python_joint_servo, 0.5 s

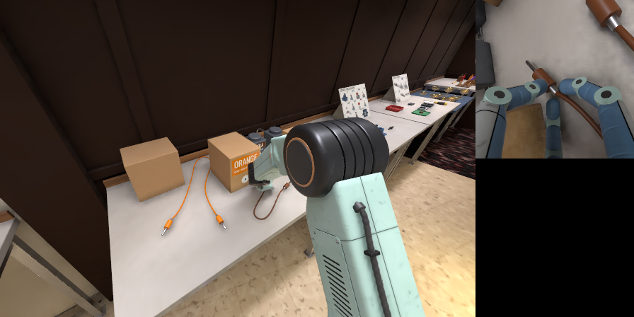R joints 10 23 104 100 -22 107, 580 -199 16, 50 -48 -72, -52 50 -69, 18, tips 0 -19 147, 15 6 146, -15 6 146. Torso joints 154. Base. Camera 62 174 564, 76 -34 -55, -41 -91 0
arm.servo_j([0.167, 0.396, 1.822, 1.739, -0.377, 1.866])
arm.gripper.move(0.018)
arm.move_thumb(0.000, -0.019, 0.147)
arm.move_index(0.015, 0.006, 0.146)
arm.move_middle(-0.015, 0.006, 0.146)
torso.move(0.154)
base.move(0.000, 0.000, 0.000)

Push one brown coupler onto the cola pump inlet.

arm.servo_j([0.167, 0.415, 1.818, 1.708, -0.375, 1.899])
arm.gripper.move(0.009)
arm.move_thumb(0.000, -0.019, 0.146)
arm.move_index(0.008, 0.004, 0.147)
arm.move_middle(-0.008, 0.004, 0.146)
